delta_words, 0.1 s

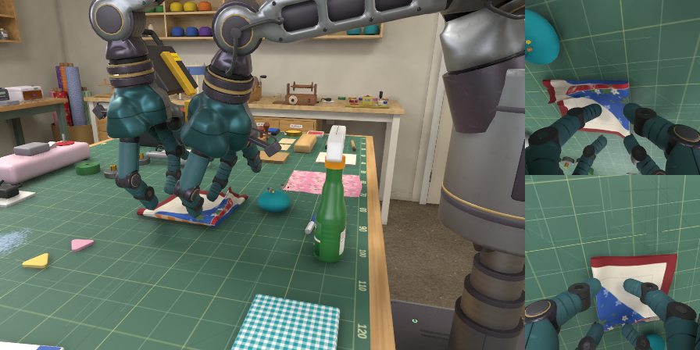R -225 278 734, 9 99 13, 37 -15 92, 38, tips 0 -35 232, 37 162 209, 0 32 235, -37 162 208. L -118 279 692, -24 94 26, -42 15 -89, 37, tips 0 34 232, 37 -164 207, 0 -31 234, -37 -164 206. Camera 336, 0 31 95, 100 0 0

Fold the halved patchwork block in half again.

R left 6 up 24 near 12 tipaway 0 open 1t500500501i500504496m500500500r500502498 L left 5 up 23 near 12 tipaway 0 open 1t500500500i500500500m500500500r500500500
